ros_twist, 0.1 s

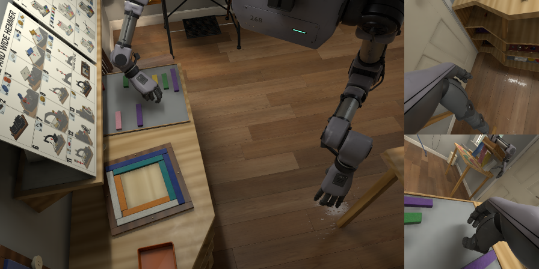R 123 -471 866, 0 7 -100, 5 100 7, 32, tips 15 23 124, 23 71 126, 5 70 125, -11 40 66, -27 38 59. L 224 299 915, -38 0 -92, -92 -1 38, 96, tips 15 12 123, 26 -105 124, 5 -106 125, -16 -106 122, -40 -102 103. Base. Camera 809 162 1881, -49 -28 -82, -47 88 -3

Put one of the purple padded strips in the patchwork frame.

right_twist: {linear: {x: 0.000, y: 0.000, z: 0.000}, angular: {x: 0.00, y: 0.00, z: 0.00}}
right_gripper: {position: 0.032}
right_thumb: {thumb_x: 0.000, thumb_y: 0.000, thumb_z: 0.000}
right_index: {index_x: 0.000, index_y: 0.000, index_z: 0.000}
right_middle: {middle_x: 0.000, middle_y: 0.000, middle_z: 0.000}
right_ring: {ring_x: 0.000, ring_y: 0.000, ring_z: 0.000}
right_little: {little_x: 0.000, little_y: 0.000, little_z: 0.000}
left_twist: {linear: {x: 0.000, y: 0.000, z: 0.000}, angular: {x: 0.00, y: 0.00, z: 0.00}}
left_gripper: {position: 0.096}
left_thumb: {thumb_x: 0.000, thumb_y: 0.000, thumb_z: 0.000}
left_index: {index_x: 0.000, index_y: 0.000, index_z: 0.000}
left_middle: {middle_x: 0.000, middle_y: 0.000, middle_z: 0.000}
left_ring: {ring_x: 0.000, ring_y: 0.000, ring_z: 0.000}
left_little: {little_x: 0.000, little_y: 0.000, little_z: 0.000}
cmd_vel: {linear: {x: -0.016, y: 0.019}, angular: {z: -0.01}}
